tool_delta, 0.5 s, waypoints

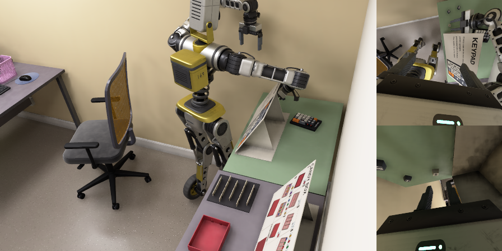R 355 1139 1657, -64 71 31, -43 0 -90, 34. L 236 774 1642, 0 100 0, 67 0 -75, 110. Base. Camera 1197, -8 61 79, 99 12 0

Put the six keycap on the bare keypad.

R494495510499500499500 L500500500 B500500500
